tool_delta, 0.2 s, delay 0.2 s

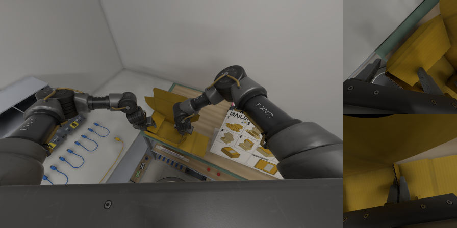R 88 700 363, 13 94 31, 92 0 -39, 2. L -155 664 367, 9 97 21, 98 -12 13, 89. Base. Head -1 54. Camera 754, 0 81 58, 100 0 0

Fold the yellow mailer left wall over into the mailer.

R499501505499499500498 L514504501501499532490 B500500500
